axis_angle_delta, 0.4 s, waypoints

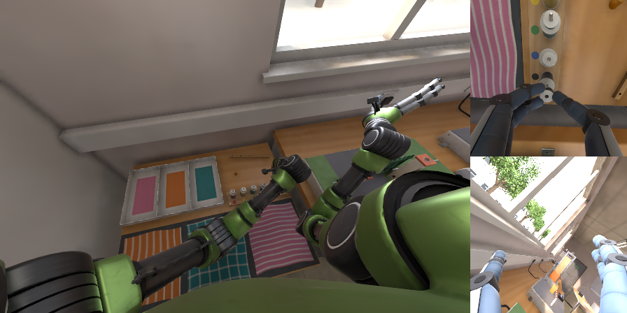R 463 -636 487, 49 -79 36, -68 -10 72, 126, tips 0 -75 146, 12 74 147, -12 74 147. L 403 -262 112, 0 -1 -100, 100 0 0, 10, tips 0 14 145, 12 -14 146, -12 -14 146. Base. Head -10 55. Camera 104 -16 791, 56 -10 -82, -17 -98 0

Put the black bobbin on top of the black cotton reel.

right position: 0.0 0.0 0.0; thumb: 0.0 0.0 0.0; index: 0.0 0.0 0.0; middle: 0.0 0.0 0.0
left position: 0.0 0.0 -1.2; gripper: 0.0; thumb: 0.0 -0.8 -0.3; index: 0.0 0.7 -0.2; middle: 0.0 0.7 -0.2
base: 0.0 0.0 0.0
